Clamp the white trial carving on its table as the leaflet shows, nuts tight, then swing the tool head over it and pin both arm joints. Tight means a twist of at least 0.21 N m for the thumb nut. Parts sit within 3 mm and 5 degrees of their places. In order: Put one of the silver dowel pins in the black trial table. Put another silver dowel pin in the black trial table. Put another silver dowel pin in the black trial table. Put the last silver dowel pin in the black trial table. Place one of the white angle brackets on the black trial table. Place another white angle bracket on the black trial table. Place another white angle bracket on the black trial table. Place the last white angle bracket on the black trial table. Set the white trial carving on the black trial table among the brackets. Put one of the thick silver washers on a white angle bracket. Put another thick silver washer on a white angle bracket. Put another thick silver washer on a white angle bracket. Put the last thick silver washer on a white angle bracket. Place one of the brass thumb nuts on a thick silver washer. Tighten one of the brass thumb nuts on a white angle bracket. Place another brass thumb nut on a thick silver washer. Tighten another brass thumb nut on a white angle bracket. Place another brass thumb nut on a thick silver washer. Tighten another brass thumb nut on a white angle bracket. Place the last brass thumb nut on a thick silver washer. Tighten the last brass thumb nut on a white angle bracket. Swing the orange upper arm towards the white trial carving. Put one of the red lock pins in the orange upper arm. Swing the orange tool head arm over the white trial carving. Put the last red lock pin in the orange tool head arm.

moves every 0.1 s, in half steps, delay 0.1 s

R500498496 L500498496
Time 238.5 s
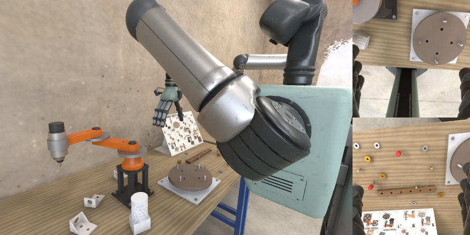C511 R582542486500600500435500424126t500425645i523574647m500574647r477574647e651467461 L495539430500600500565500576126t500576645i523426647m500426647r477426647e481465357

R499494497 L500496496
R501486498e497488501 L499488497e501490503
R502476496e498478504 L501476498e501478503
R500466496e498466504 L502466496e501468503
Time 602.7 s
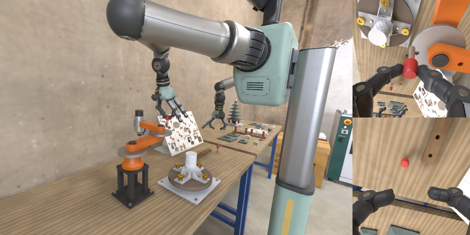C511 R579579550500600500405500531039t500471629i523602629m500528631r477603629e642474567 L486534444513597522413500550015t500516645i523418644m500483646r477411640e473460353

L412478452e519482465
L415494455e513494477
L432524462e507500488
L449548467e504508489
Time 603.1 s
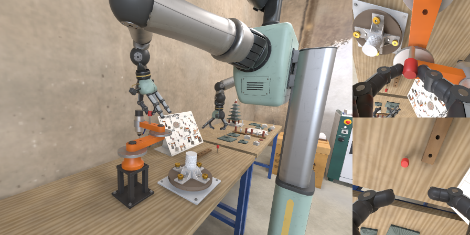C511 R579579550501600500405500531039t500471629i523602629m500528631r477603629e642474567 L465533433513597522413500550015t500516645i523418644m500483646r477411640e477459347

L472556480e499514497
L491552491e496514503
L502540496e496508503
L504528497
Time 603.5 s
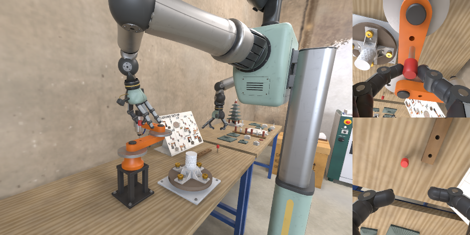C511 R579579550501600500405500531039t500471629i523602629m500528631r477603629e642474567 L461544430513597522413500550015t500516645i523418644m500483646r477411640e477461346

L503512499
hold
hold
hold
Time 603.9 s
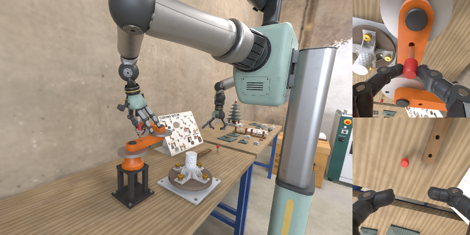C511 R579579550501600500405500531039t500471629i523602629m500528631r477603629e642474567 L461546430513597522413500550015t500516645i523418644m500483646r477411640e477462346

hold
hold
L504498500
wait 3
L502500501
L502504501501500498500
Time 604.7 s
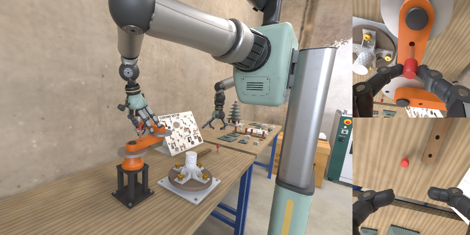C511 R579579550501600500405500531039t500471629i523602629m500528631r477603629e642474567 L462546431513597522413500550015t500516645i523418644m500483646r477411640e477462347

L503508499499500497500
L501510498499500497500
L501510498
L501508498
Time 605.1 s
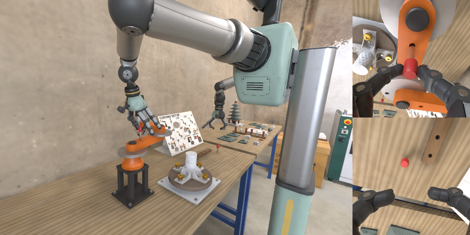C511 R579579550501600500405500531039t500471629i523602629m500528631r477603629e642474567 L462548431514597522413502550015t500516645i523418644m500483646r477411640e476462347

L501508498
L501508498
L504508497
L503510499
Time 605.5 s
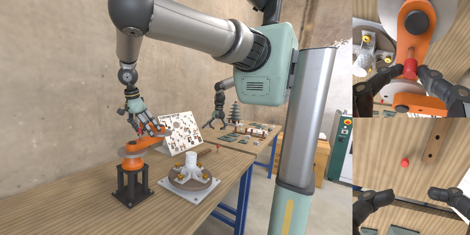C511 R579579550501600500405500531039t500471629i523602629m500528631r477603629e642474567 L462551430514597522413502550015t500516645i523418644m500483646r477411640e476463347

L503510499
L503510499
L503508499
L503508499
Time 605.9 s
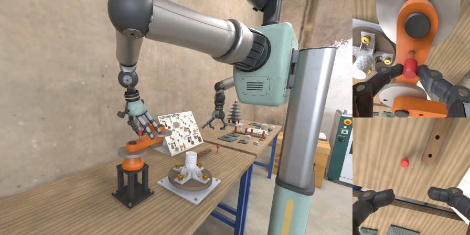C511 R579579550501600500405500531039t500471629i523602629m500528631r477603629e642474567 L462553431514597522413502550015t500516645i523418644m500483646r477411640e476464348

L504508497
L504510497
L501508498
L500508500
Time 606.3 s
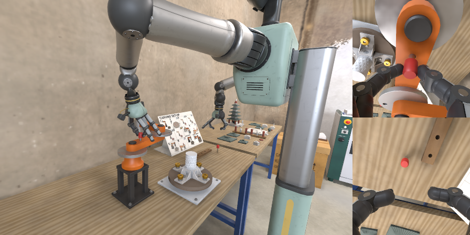C511 R579579550501600500405500531039t500471629i523602629m500528631r477603629e642474567 L462556430514597522413502550015t500516645i523418644m500483646r477411640e475464348

L501508498
L503508499
L503508499
L503506499
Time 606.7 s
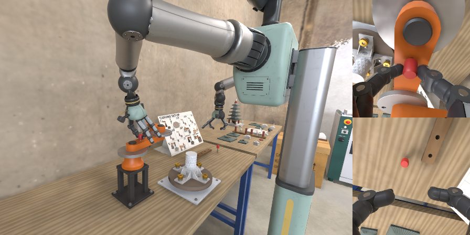C511 R579579550501600500405500531039t500471629i523602629m500528631r477603629e642474567 L462558431514597522413502550015t500516645i523418644m500483646r477411640e475465348

L503504499
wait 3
Lt500497499m500506498
Lt500499500m500501500
Lt500501500m500499500
hold
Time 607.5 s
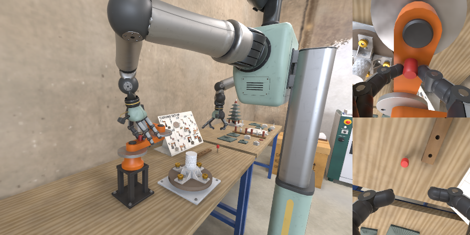C511 R579579550501600500405500531039t500471629i523602629m500528631r477603629e642474567 L462558431514597522413502550018t500518645i523418644m500482647r477411640e475465349

Lt500501500m500499500
Lt500501500m500499500
Lt500505500i500499499m500495500r500499499
Lt500511499i500490493m500492500r500493495
Lt500513500i500485490m500489500r500492494
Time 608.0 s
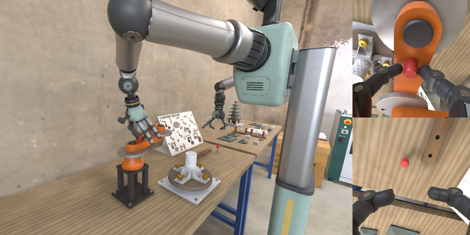C511 R579579550501600500405500531039t500471629i523602629m500528631r477603629e642474567 L462558431514597522413502550029t500523645i523414641m500477647r477408638e475465349

L501498498t500513500m500488500r500491493
Lt500512500i500488492m500488500
Lt500512500i500493494m500488500r500493494
Lt500513500i500495496m500488500r500493494
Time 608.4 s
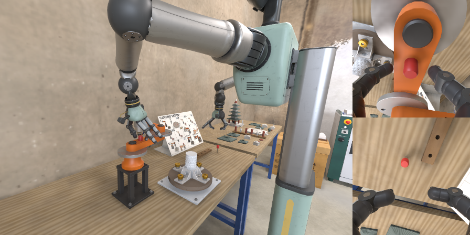C511 R579579550501600500405500531039t500471629i523602629m500528631r477603629e642474567 L462558430514597522413502550056t500537645i523400631m500463647r477402633e475465349

Lt500511500i500497497m500491500
hold
hold
hold
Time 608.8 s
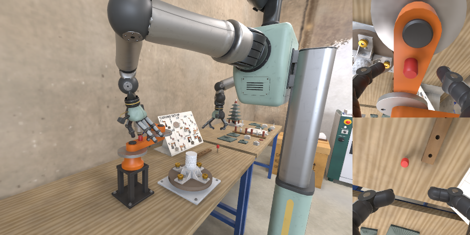C511 R579579550501600500405500531039t500471629i523602629m500528631r477603629e642474567 L462558430514597522413502550072t500545645i523398629m500456647r477398629e475465349

hold
L503492499
L504478497
L504458500499492502500
L504438509496480503500
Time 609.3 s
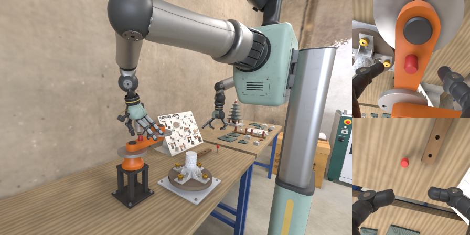C511 R579579550501600500405501531039t500471629i523602629m500528631r477603629e642474567 L462554431513597522412501548072t500546645i523398629m500456647r477397629e476464347

L507434524495468502500
L508442543492458502500
L508458557491452504500e475466557
R502500501 L509468562489448503500e472462571
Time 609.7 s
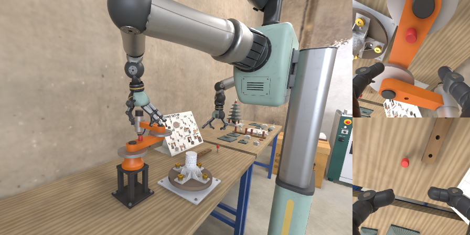C511 R579579550501600500405500531039t500471629i523602629m500528631r477603629e642474567 L463541441503598519401501515072t500546645i523398629m500456647r477397629e473459354

L509476562490448501500e473468581
L507480561491448500500e479460584
L507484561491450500500e484456592
L508484564491450500500e488460596
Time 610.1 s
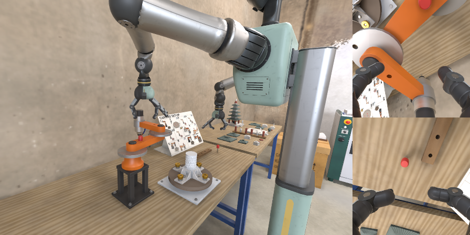C511 R579579550501600500405501531039t500471629i523602629m500528631r477603629e642474567 L464538453498599513402500482072t500546645i523398629m500456647r477397629e469450371

L510490565490448497500e494462602
L508494564490448497500e499470598
L506502560493448496500e502486592
L507512554493450496500e505490585
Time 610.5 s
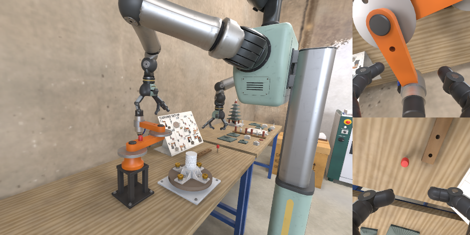C511 R579579550501600500405500531039t500471629i523602629m500528631r477603629e642474567 L465537468497600504419500442072t500546645i523398629m500456647r477397629e468444392

L504528543493454496500e507496579
L501548530494458494500e501518564
L500558516497470496500
L498558504
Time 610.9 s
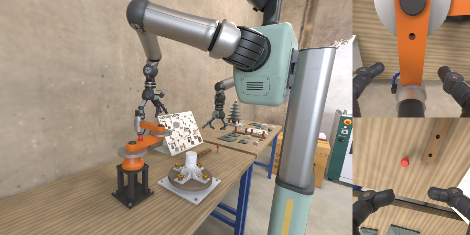C511 R580579550500600500405500531039t500471629i523602629m500528631r477603629e642473567 L466546474500600499436499423072t500546645i523398629m500456647r477397629e469447405

L499548497
L500534496
L502520496
L501508498500500500500
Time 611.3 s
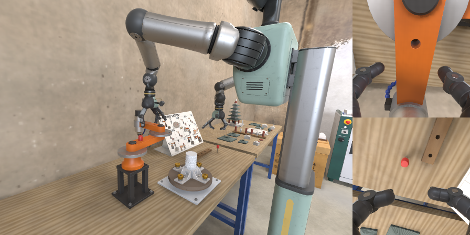C511 R579579550500600500405500531039t500471629i523602629m500528631r477603629e642474567 L465554474500600499437499422072t500546645i523398629m500456647r477397629e468451407

hold
L502498496
hold
Lt500497500m500503500
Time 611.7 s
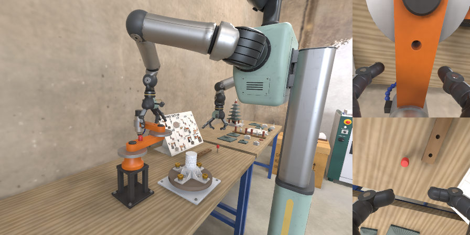C511 R579579550500600500405500531039t500471629i523602629m500528631r477603629e642474567 L466555474500600499437499422072t500546645i523398629m500456647r477397629e468452407

Lt500495500m500505500
hold
L501498498t500496500m500505500
Lt500495500m500505500
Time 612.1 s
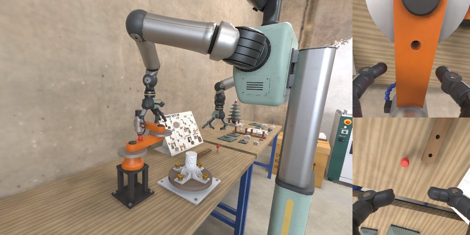C511 R579579550500600500405500531039t500471629i523602629m500528631r477603629e642474567 L466554474500600499437499422063t500542645i523398629m500461647r477397629e468452407

Lm500505500
Lt500495500m500505500
Lt500495500m500505500
Lt500495500m500505500
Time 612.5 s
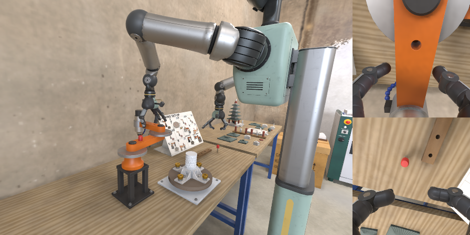C511 R579579550500600500405500531039t500471629i523602629m500528631r477603629e642474567 L466554474500600499437499422052t500536645i523398629m500467647r477397629e468452407

Lt500495500m500506500
Lt500495500m500506500
Lt500495500m500506500
Lt500494500m500506500
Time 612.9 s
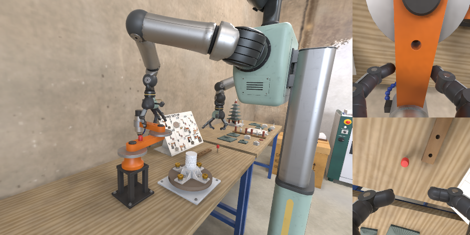C511 R579579550500600500405500531039t500471629i523602629m500528631r477603629e642474567 L466554474500600499437499422041t500532645i523398629m500473647r477397629e468452407

Lt500499500m500506500
Lt500497499m500505499
Lt500492498i500502502m500512496r500502502
Lt500486496i500505504m500518493r500506505
Lt500485496i500506505m500520493r500508507
L503498499500504500500t500485496i500506505m500520493r500507506
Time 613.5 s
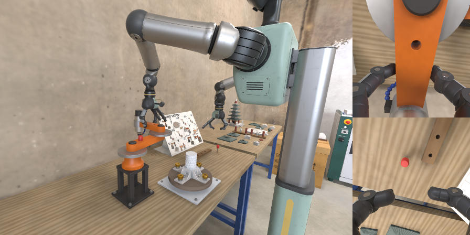C511 R579579550500600500405500531039t500471629i523602629m500528631r477603629e642474567 L466555474500600499437499422038t500531645i523401632m500475647r477402633e468452407

L505498503500510500500i500506505r500506505
L511498509500518500500i500507505r500506505
L516498513502526501500i500507504
L523498517503534499500i500507504r500504503
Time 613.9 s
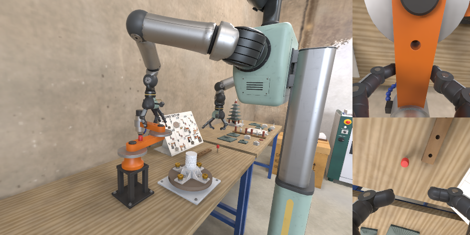C511 R579579550500600500405500531039t500471629i523602629m500528631r477603629e642474567 L467555476500600499428499431037t500531645i523409638m500476646r477410639e468451409

L528498520500542500500i500507504e510490528
L532498520500550500500i500506504e512484532
L536498518500554500500i500506503
L538498514500554500500i500506503
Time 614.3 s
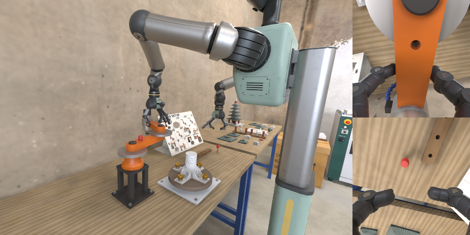C511 R579579550500600500405500531039t500471629i523602629m500528631r477603629e642474567 L474555480499600499408499460037t500531645i523416642m500476646r477411640e470449414

L542498512501554498500i500506503
L542498507501554498500
L542498503500554500500
L544498499500556500500
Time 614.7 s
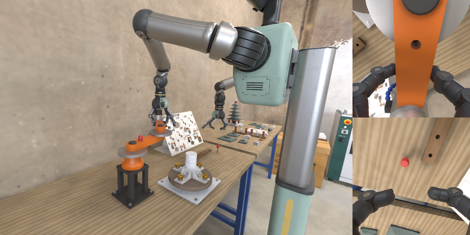C511 R579579550500600500405500531039t500471629i523602629m500528631r477603629e642474567 L481555482500600499400500493037t500531645i523421645m500476646r477411640e472447417

L543498496500556500500e508484511
L540498490501554498500e509482509
L539498487501554498500
L539498483500556500500
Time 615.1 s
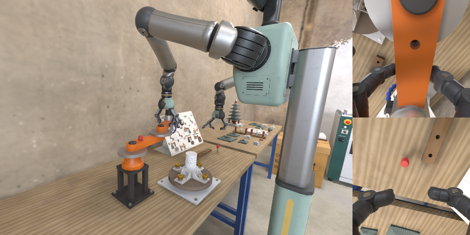C511 R579579550500600500405500531039t500471629i523602629m500528631r477603629e642473567 L489555480500600499406500533037t500531645i523422645m500476646r477411640e473443419

L537498479500556500500
L531498476500554500500
L527498472500554500500
L525498468500554500500
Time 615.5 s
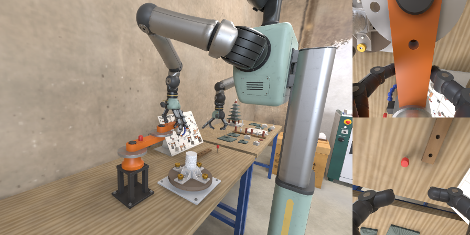C511 R580579550500600500405500531039t500471629i523602629m500528631r477603629e642474567 L497555476499600500426499568037t500530645i523422645m500475646r477411640e474441418

L523498462500556500500e502484488
L520498461500556500500e503482486
L514498458500556500500e502488485
L511498456498554499500e491498475
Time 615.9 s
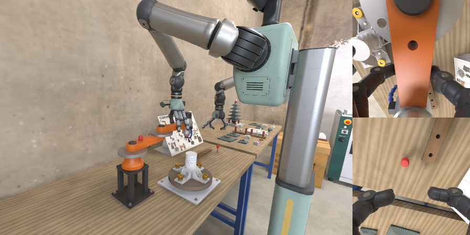C511 R580579550500600500405500531039t500471629i523602629m500528631r477603629e642474567 L502555470499600500459499591037t500531645i523422645m500476646r477411640e474438415

L505498455500554500500e486512467
L499498456500552500500e488510468
L495498459500550500500e491506470
L495498463499544502500e488514468
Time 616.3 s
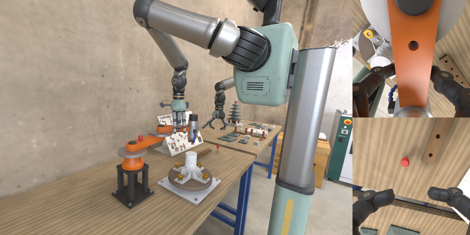C511 R580579550500600500405500531039t500471629i523602629m500528631r477603629e642473567 L503555461500600500498500600037t500531645i523422645m500476646r477411640e472439408

L495498468499538502500e486516467
L492498473500532500500
L492498477500526500500
L492498482500518500500
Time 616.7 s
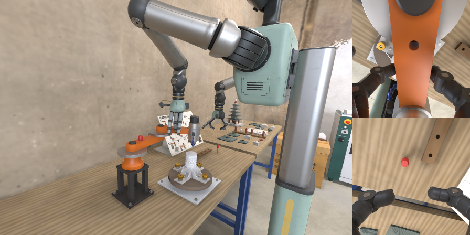C511 R579579550500600500405500531039t500471629i523602629m500528631r477603629e642474567 L502555455500600500528499596037t500531645i523422645m500476646r477411640e470441402

L493498487500512500500
L494498490499508502500
hold
hold
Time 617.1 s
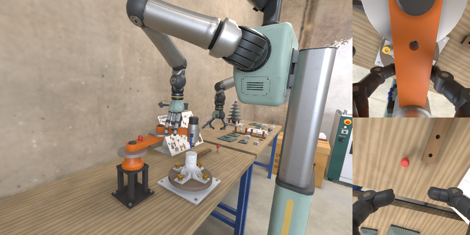C511 R580579550500600500405500531039t500471629i523602629m500528631r477603629e642474567 L502555454500600500534500594037t500531645i523422645m500476646r477411640e470441401

hold
hold
L497498494500500500500e494512490
L497498494500502500500e490520485
L495498493500504500500e492518489
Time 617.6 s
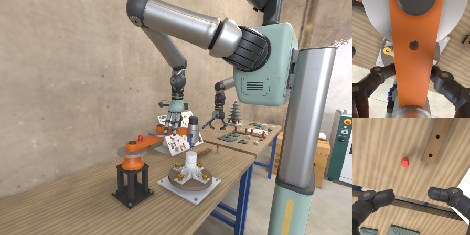C511 R580579550500600500405500531039t500471629i523602629m500528631r477603629e642474567 L502555453500600500535500594037t500531645i523422645m500476646r477411640e469443400

L497498494
hold
L498498495500500500500
hold
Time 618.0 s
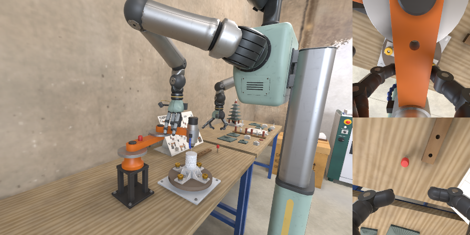C511 R579579550500600500405500531039t500471629i523602629m500528631r477603629e642474567 L501555453500600500537500593037t500531645i523422645m500476646r477411640e469444399

hold
hold
Rt500495506m500505505
Rt500482514m500519514 L499498497
Rt500467517m500536516
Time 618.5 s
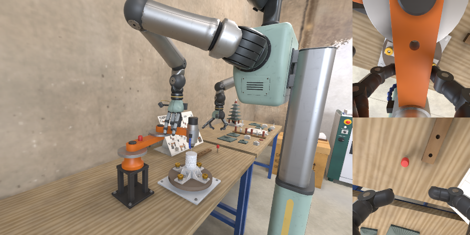C511 R580579550500600500405500531059t500462638i523602629m500539641r477603629e642474567 L501555453500600500538500593037t500531645i523422645m500476646r477411640e469444399

Rt500460511m500540510
hold
Rt500482499
Rt500492498
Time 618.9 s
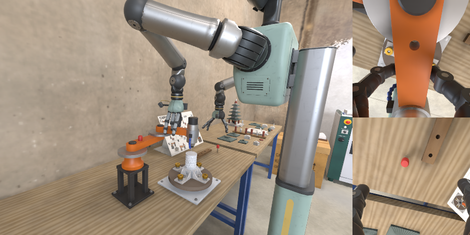C511 R580579550500600500405500531126t500425645i523602629m500574647r477603629e642474567 L501555453500600500537500593037t500531645i523422645m500476646r477411640e469444399

Rm500501500
R499496497t500501499m500498500 Lt500489498m500515496
R501484498t500505500m500495500 Lt500496499m500505499
R502470496503498499500t500508500m500491500 Lt500501500m500499500
R502460496505494498500t500510500m500490500
R504460497508490498500t500510500m500489500 Lt500501500m500499500
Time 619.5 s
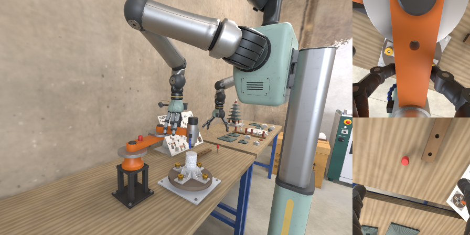C511 R580574550501600502404500529115t500433645i523602629m500565647r477603629e643472567 L501554453500600500537500593041t500532645i523422645m500474647r477411640e469444399

R506476497511486497500t500509500m500489500
R509496496514482496500t500507500m500489500 Lt500503500m500497500
R509512496515480497500t500506500m500489500 Lt500506500i500492496m500492500r500495497
R509522496515482497500t500506499m500489499 L502496496t500511500i500484491m500488500r500494496
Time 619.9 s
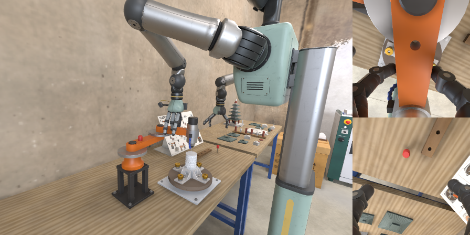C511 R581571550502599510402500519095t500441646i523602629m500554647r477603629e641471567 L501554453500600500537500593044t500534645i523422645m500473647r477411640e469444399

R509532496515484497500t500507499m500489499 L502484496t500512500i500483490m500487500r500489491
R509540496513486498500t500508499m500489500 L500470496t500510500i500485490m500488500r500491493
R507546495509488500500t500508500m500489501 L498454495t500505500i500489492r500492493
R506548494508490502500t500509500m500488500e480520498 L493446487r500495495
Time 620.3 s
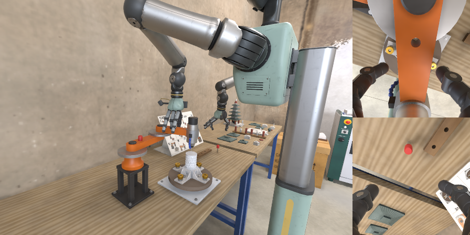C511 R583579550502598520400501508075t500448645i523602629m500541646r477603629e637476567 L501550452500600500537500593069t500545645i523404634m500459647r477402633e469441396

R505546496506494501500t500509500m500489500 L478460470i500496496
R502544496504494500500t500509500m500495500 L458480452r500496496
R502544496504496500500t500509500m500495500 L442496436i500499499r500496496
R500544496504496500500t500509500 L434502429i500496496r500496496e507518405
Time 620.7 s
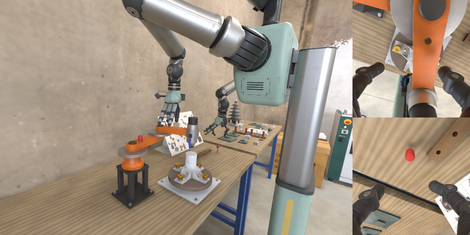C511 R583590550501597524400500502056t500457645i523602629m500531647r477603629e634480567 L495543445500600500537500593072t500546645i523401632m500456647r477402633e470440380

R502544496t500511500 L436502430i500496496e512518413
R504544497502498501500t500503500m500495499 L442500436i500496496e513520423
R503536499t500510498i500496503m500483495r500498502 L452500446i500498498
R504526500t500502500i500501500m500501500r500500499 L461500455r500494494
